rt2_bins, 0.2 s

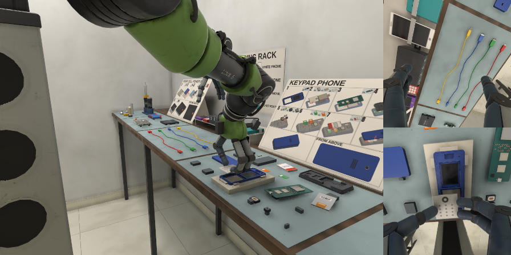R 333 -117 39, 0 0 -100, -26 -97 0, 31, tips 0 -24 129, 12 24 130, -12 24 131. L 637 238 187, 0 0 -100, -100 0 0, 126, tips 0 75 145, 12 -74 147, -12 -74 147. Base. Camera -132 -477 280, 66 72 -21, 74 -68 -2

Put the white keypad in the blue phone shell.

0 128 123 124 128 128 127 223 128 128 128 128 128 128 128 128 128 128 128 128 128 128 128 0 128 128 128 128 128 128 128 128 128 128 128 128
